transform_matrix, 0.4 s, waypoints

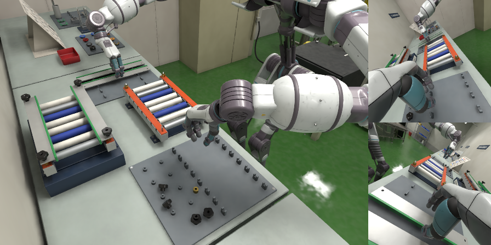R 706 -408 54, 0 2 -100, -1 100 2, 53, tips 21 22 153, 34 94 155, 9 95 155. L 662 290 128, 0 -1 -100, -28 96 -1, 22, tips 21 -37 153, 34 -79 154, 9 -79 154. Base. Camera 1034 774 723, -40 -64 -66, -85 53 0
right matrix: -1.000 -0.007 0.000 0.706 -0.007 1.000 0.022 -0.408 -0.001 0.022 -1.000 0.054; gripper: 0.053; thumb: 0.021 0.022 0.153; index: 0.034 0.094 0.155; middle: 0.009 0.095 0.155
left matrix: -0.960 -0.279 -0.005 0.662 -0.279 0.960 -0.007 0.290 0.007 -0.005 -1.000 0.128; gripper: 0.022; thumb: 0.021 -0.037 0.153; index: 0.034 -0.079 0.154; middle: 0.009 -0.079 0.154
base: 0.000 0.000 0.000

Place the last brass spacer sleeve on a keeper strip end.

right matrix: -1.000 -0.009 0.000 0.706 -0.009 1.000 0.023 -0.408 0.000 0.023 -1.000 0.053; thumb: 0.022 0.021 0.153
left matrix: -0.968 -0.252 -0.001 0.726 -0.252 0.968 0.001 0.366 0.001 0.001 -1.000 0.119; index: 0.033 -0.080 0.154; middle: 0.009 -0.080 0.154
